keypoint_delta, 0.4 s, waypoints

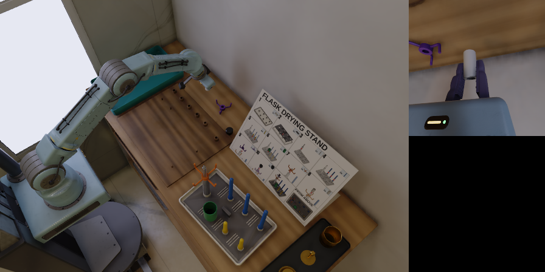R -44 1068 964, 30 93 23, -60 -1 80, 20. Base. Camera 1145, -4 84 54, 100 5 0

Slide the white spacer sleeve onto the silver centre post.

R498420377495500501524500474 B500500500
